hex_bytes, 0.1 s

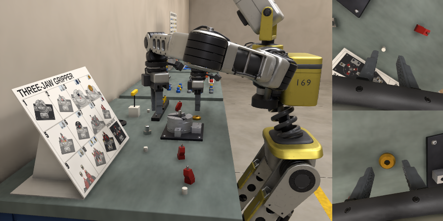R 138 338 1325, 0 100 0, -14 0 -99, 54. L -31 253 964, 0 100 0, 32 0 -95, 36. Base. Camera 1257, 0 26 97, 100 0 0

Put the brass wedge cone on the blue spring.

7E97F4872800800800825800800800800800800AD3800800800
